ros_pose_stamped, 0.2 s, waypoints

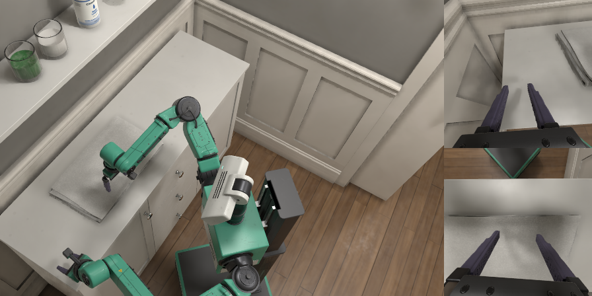R 417 -313 63, 5 -7 -100, 77 64 -1, 80. L 626 -36 64, 50 -49 -71, -71 -71 0, 41. Camera 333 463 1517, -21 -49 -85, -96 25 9
right_pose: {position: {x: 0.4174, y: -0.3131, z: 0.0628}, orientation: {x: 0.425, y: 0.904, z: -0.023, w: 0.040}}
right_gripper: {position: 0.0800}
left_pose: {position: {x: 0.6256, y: -0.0363, z: 0.0639}, orientation: {x: 0.854, y: -0.353, z: 0.353, w: 0.144}}
left_gripper: {position: 0.0414}

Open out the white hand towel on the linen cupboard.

right_pose: {position: {x: 0.4195, y: -0.3112, z: 0.0386}, orientation: {x: 0.385, y: 0.922, z: -0.017, w: 0.042}}
left_pose: {position: {x: 0.6260, y: -0.0372, z: 0.0631}, orientation: {x: 0.855, y: -0.354, z: 0.352, w: 0.144}}
